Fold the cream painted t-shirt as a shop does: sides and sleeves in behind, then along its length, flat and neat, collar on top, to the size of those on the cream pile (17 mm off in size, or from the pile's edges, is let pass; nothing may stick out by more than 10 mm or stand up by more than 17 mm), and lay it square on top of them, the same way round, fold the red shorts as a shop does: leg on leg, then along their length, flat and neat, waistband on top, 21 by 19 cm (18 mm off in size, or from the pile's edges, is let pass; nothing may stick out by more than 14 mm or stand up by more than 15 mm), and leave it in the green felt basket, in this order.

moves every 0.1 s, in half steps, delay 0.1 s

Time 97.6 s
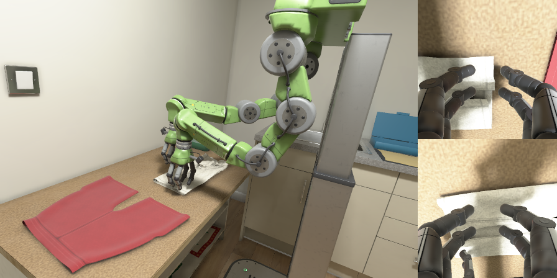C516 R469599482500600500556500583035t518475647i518526647m482525647r482474646e545534492 L482606448500600500445500417034t518525647i518475647m482475647r482525647e549561413

R495502496498492501500 L504502503500496500500
R501500497
hold
hold
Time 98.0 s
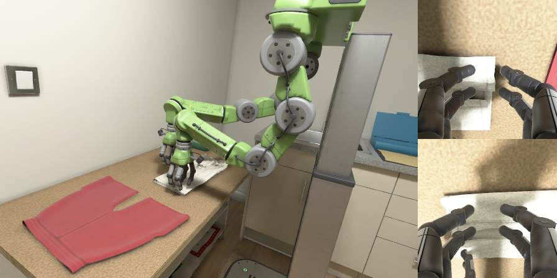C516 R468600481500600500553500585035t518475647i518526647m482525647r482474646e544534492 L482607448500600500446500416034t518525647i518475647m482475647r482525647e549561413

hold
L502498499
hold
hold
R504498503
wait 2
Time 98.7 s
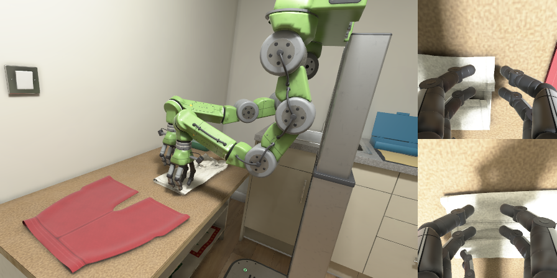C516 R468599482500600500553500585035t518475647i518526647m482525647r482474646e544534492 L482606448500600500446500416034t518525647i518475647m482475647r482525647e549561413

hold
R499498494
R492500486 L503500501500498500500
R486502474
R481506465 L503500501
